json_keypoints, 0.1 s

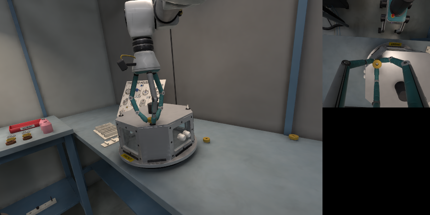R 458 -227 180, -1 -1 -100, 45 89 -1, 23, tips 0 -15 199, 16 10 199, -16 11 199. Base. Camera 170 -572 328, 67 70 -25, 70 -71 -10
{"arm": {"points": [458.5, -225.7, 299.9, 448.3, -245.6, 180.1, 467.4, -207.4, 179.7], "thumb": [0.0, -14.8, 198.6], "index": [16.0, 10.3, 199.0], "middle": [-15.8, 11.0, 199.1]}, "base": [0.0, 0.0, 0.000]}

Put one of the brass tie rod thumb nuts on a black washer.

{"arm": {"points": [458.2, -225.5, 299.6, 451.4, -238.6, 179.8, 463.5, -213.9, 179.5], "thumb": [0.0, -2.8, 195.6], "index": [-9.0, 1.3, 190.0], "middle": [8.2, 0.0, 190.1]}, "base": [-0.1, 0.0, 0.000]}
